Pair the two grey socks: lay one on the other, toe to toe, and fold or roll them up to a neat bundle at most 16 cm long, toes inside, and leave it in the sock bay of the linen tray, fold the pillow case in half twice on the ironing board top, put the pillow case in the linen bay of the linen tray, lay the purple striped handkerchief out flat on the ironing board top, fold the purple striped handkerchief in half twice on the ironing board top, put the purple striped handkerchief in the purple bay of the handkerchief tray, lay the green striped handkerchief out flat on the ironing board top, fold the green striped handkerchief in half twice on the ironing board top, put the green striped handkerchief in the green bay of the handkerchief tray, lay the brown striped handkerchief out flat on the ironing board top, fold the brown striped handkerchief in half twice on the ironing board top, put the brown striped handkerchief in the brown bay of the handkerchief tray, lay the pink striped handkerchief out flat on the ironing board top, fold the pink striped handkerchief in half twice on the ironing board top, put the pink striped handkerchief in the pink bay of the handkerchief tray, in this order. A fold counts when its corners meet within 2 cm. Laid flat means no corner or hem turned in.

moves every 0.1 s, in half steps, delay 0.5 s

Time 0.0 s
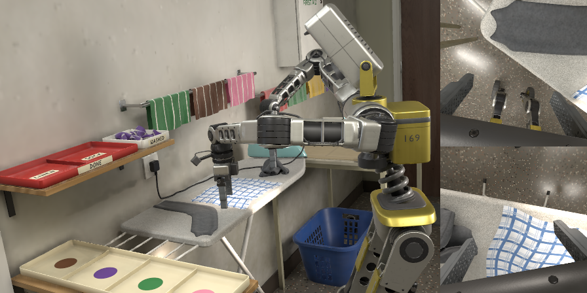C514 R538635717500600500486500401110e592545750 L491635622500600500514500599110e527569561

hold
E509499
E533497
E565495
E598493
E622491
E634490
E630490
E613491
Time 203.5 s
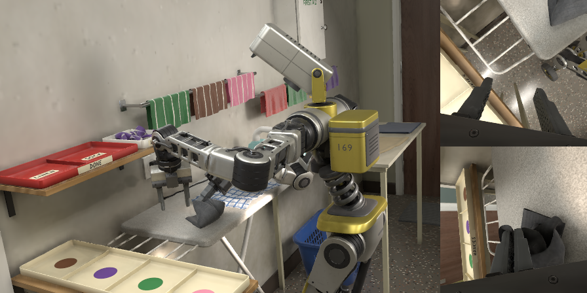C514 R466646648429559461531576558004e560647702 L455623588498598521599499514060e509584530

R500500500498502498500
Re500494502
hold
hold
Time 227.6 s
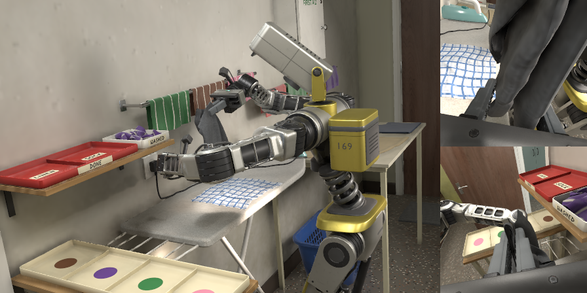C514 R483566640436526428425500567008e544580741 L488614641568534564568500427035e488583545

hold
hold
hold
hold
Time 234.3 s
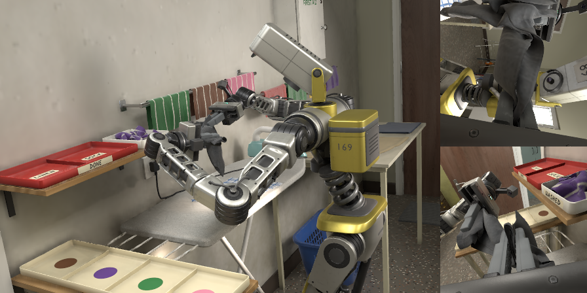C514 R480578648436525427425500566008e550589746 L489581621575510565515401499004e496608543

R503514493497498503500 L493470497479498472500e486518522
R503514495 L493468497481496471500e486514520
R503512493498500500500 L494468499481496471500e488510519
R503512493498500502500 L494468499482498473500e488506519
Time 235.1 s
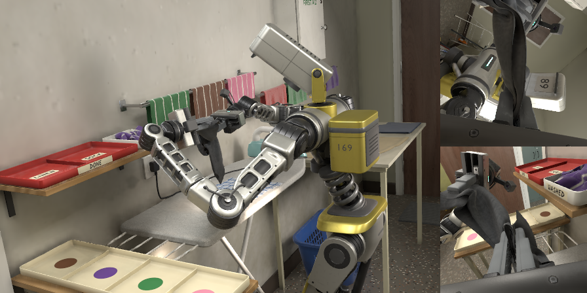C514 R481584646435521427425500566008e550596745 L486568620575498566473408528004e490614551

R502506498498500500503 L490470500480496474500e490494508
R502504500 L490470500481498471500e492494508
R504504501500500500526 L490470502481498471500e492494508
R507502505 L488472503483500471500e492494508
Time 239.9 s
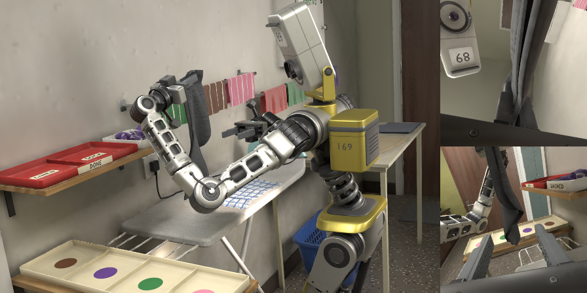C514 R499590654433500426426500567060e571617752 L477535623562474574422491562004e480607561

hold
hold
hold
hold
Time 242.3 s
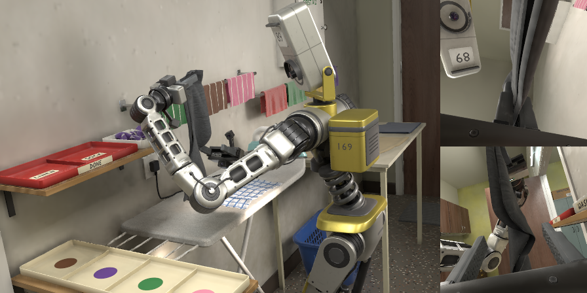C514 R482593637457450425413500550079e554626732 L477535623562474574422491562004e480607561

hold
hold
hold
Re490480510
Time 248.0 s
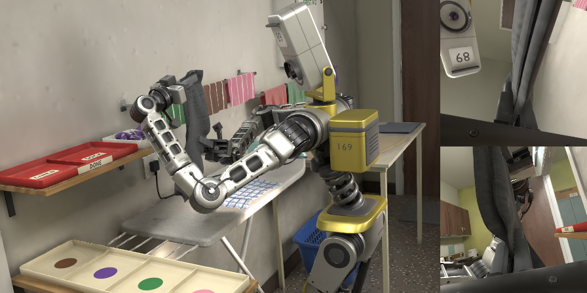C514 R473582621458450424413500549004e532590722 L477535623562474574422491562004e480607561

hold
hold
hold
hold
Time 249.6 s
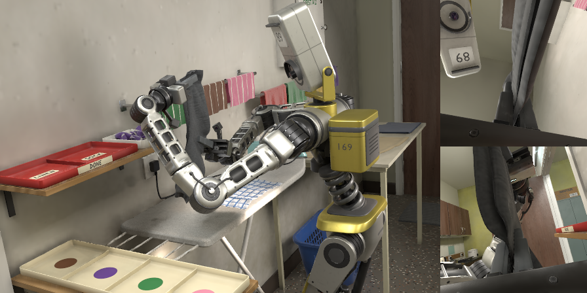C514 R473582621458450424413500549004e532590722 L477535623562474574422491562004e480607561

hold
hold
hold
hold
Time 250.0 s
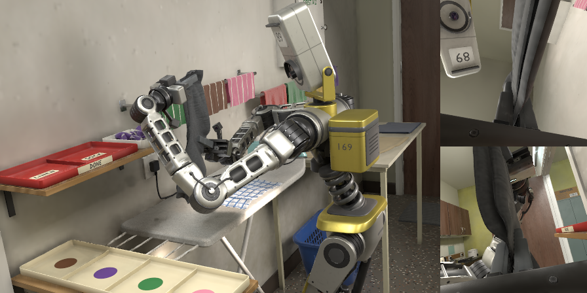C514 R473582621458450424413500549004e532590722 L477535623562474574422491562004e480607561

hold
hold
hold
hold
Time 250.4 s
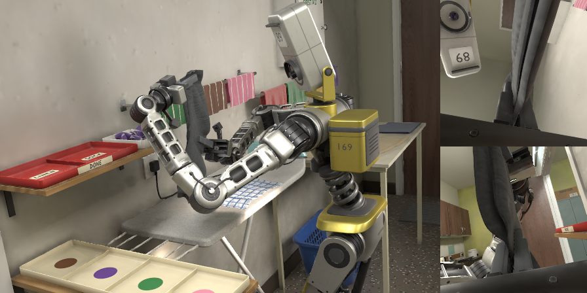C514 R473582621458450424413500549004e532590722 L477535623562474574422491562004e480607561

hold
hold
hold
hold
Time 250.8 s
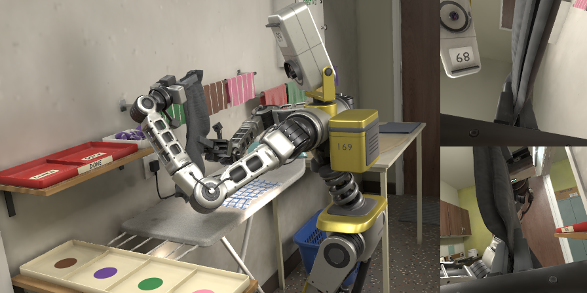C514 R473582621458450424413500549004e532590722 L477535623562474574422491562004e480607561

hold
hold
hold
hold
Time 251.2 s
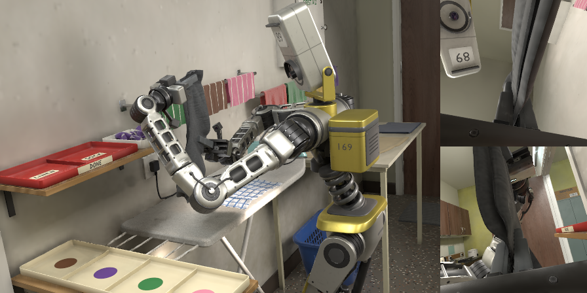C514 R473582621458450424413500549004e532590722 L477535623562474574422491562004e480607561

hold
hold
hold
hold
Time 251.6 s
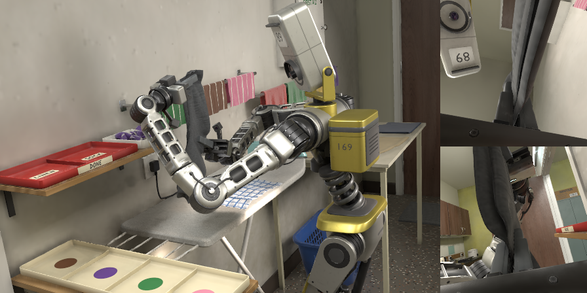C514 R473582621458450424413500549004e532590722 L477535623562474574422491562004e480607561

hold
hold
hold
hold
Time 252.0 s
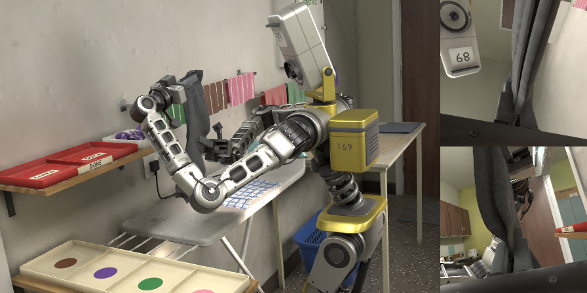C514 R473582621458450424413500549004e532590722 L477535623562474574422491562004e480607561

hold
R500500500500500500526
R498500501
R498500501500502502500
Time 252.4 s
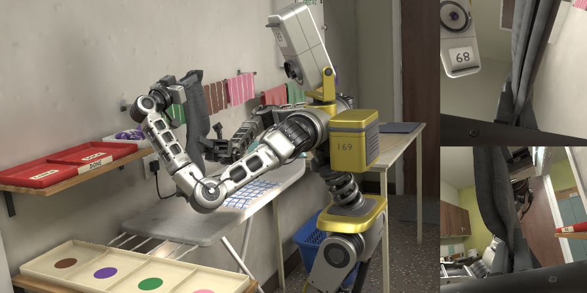C514 R473582621458450424413500549004e532590722 L477535623562474574422491562004e480607561

hold
R500502500
R504506507
R510512517
R512512519
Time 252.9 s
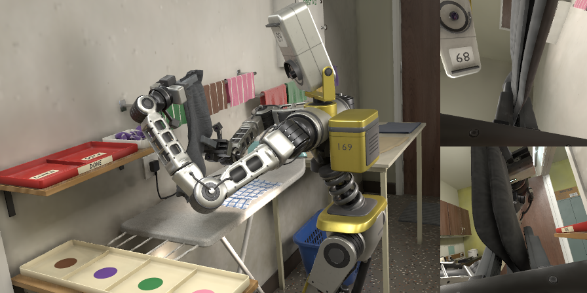C514 R473582621458450424413500549030e532591722 L477535623562474574422491562004e480607561

R509510514
R504506509
hold
hold
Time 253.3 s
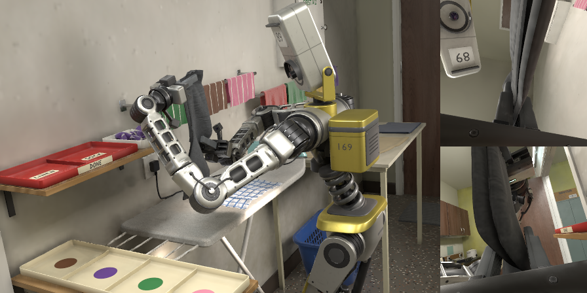C514 R473583622458449425413499549030e533591723 L477535623562474574422491562004e480607561

hold
hold
hold
hold
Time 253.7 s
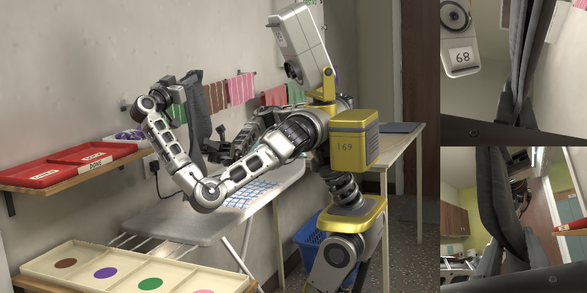C514 R475584625457450425413499550030e534592725 L477535623562474574422491562004e480607561

hold
R500500500500500500470
hold
hold
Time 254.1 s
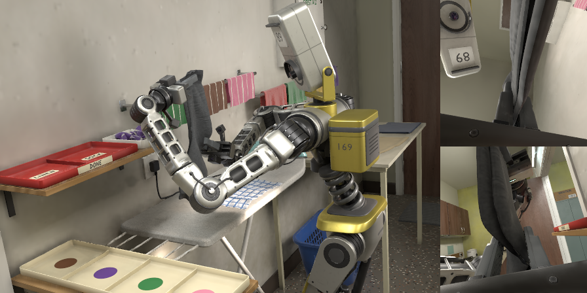C514 R475584625458449425413499549030e534592725 L477535623562474574422491562004e480607561

hold
hold
hold
hold
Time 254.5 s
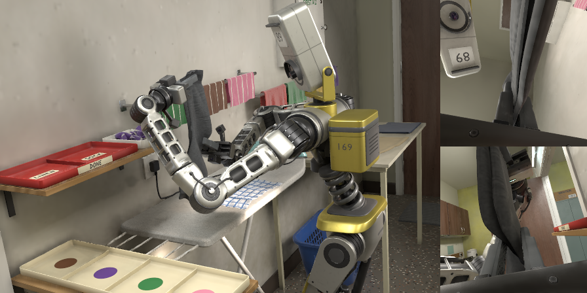C514 R475584625458449425413499549004e534592725 L477535623562474574422491562004e480607561

hold
hold
hold
hold
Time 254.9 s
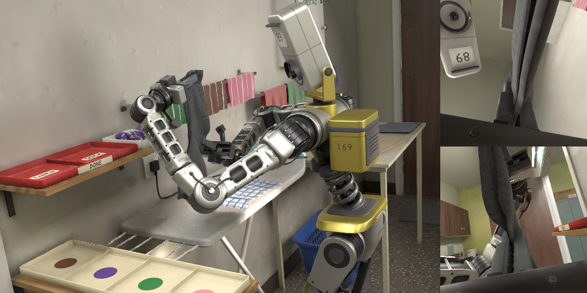C514 R475584625458449425413499549004e534592725 L477535623562474574422491562004e480607561

hold
hold
hold
hold
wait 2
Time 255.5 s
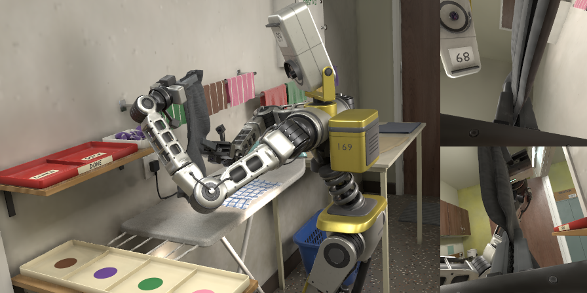C514 R475584625458449425413499549004e534592725 L477535623562474574422491562004e480607561

hold
R500500500499500498500
R504500499496500493500 L497506503498500500500
R509498498491500486500 L496510507496500499500e495508511
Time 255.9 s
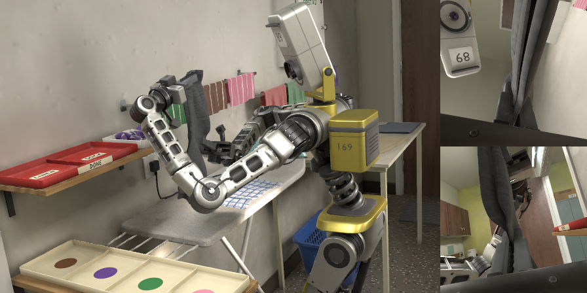C514 R475584625458449425413499549004e534592725 L477535623562474574422491562004e480607561

R511496498487500478500e505512505 L496514509494500499500
R511494498485500476500 L494518509494500501500e497510514
R513494499484500474500 L494520509494500501500
R511496498482500471500 L493518511494500501500e495512513
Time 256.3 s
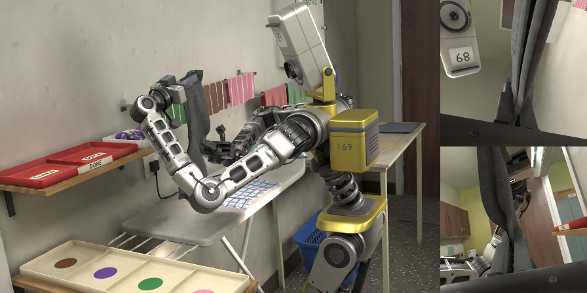C514 R475584625456449426413502549004e534593726 L476536623562474574422491562004e480607561

R513494499482500471500 L493518511492498500500e494510515
R513494499482500473500 L494516509492498500500
R512494501484500474500 L494514509492500500500
R513494499484500474500 L492516508494500499500
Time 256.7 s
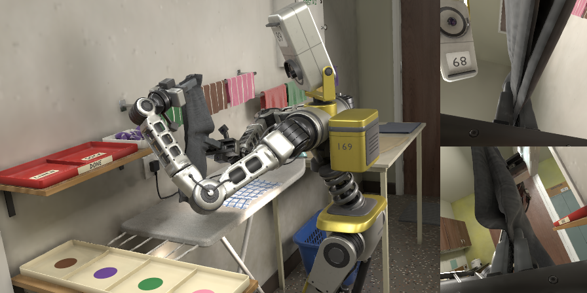C514 R478583624447450431415524548004e536596727 L475539625562477575422494563004e479610563

R510494500482500473500e499502496 L492514506494500499500
R508496500482500473500 L492512506494500501500
R508496500484500472500 L492512506492498500500
R510496500484500472500 L495512505492498500500
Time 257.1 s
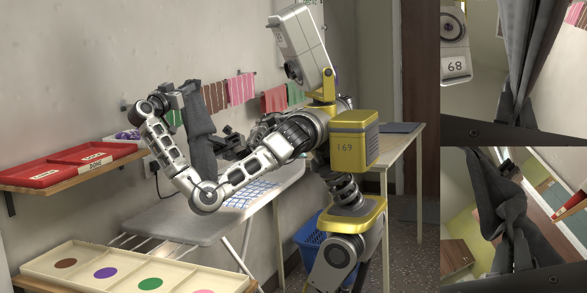C514 R481582624437454438423547543004e537601727 L474543627562482577422497562004e478611565

R510494500482500473500 L495512503494500501500
R508496502482500473500 L495510503494500501509
R506494501482500471500 L495510503492498500500
R506494501482500471500 L498508501491498502514
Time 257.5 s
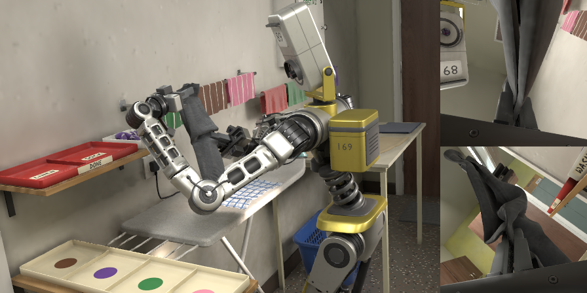C514 R483581624428460443435567535004e536601726 L472546629561486578421500562004e479610565

R508496502484500474500e494494492 L496506499493498504500
R505496503484500474500 L494506499490498506516
R505496503482500471500 L492508498490498508500
R507496506482500471500 L493508496490498508516
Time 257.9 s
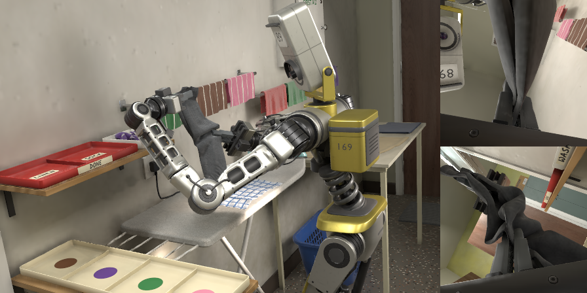C514 R485580624420469448451584525004e536602724 L471549630561490579421503561005e479609564

R507496506482500473500 L493508496490498508500
R505496505482500473500 L493504494490496510505
R505498505484500474500 L496504493488498509500
R505500503484500474500 L496504493485498511500
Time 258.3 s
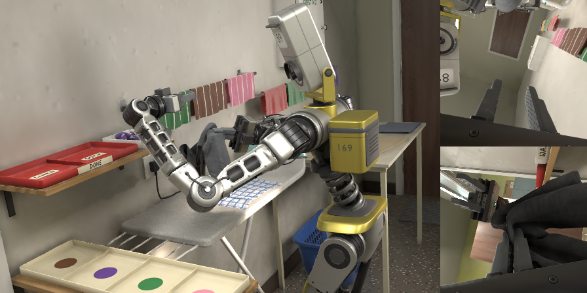C514 R486579625415480452470595513004e535602723 L470550629560498580420504560035e478606564

R503500505482500471500 L496502493483498512500
R503500505482500471500 L497500487483500512500
R503500505482500473500 L495500485483500512500
R501500504482500473500 L494502482483500512505
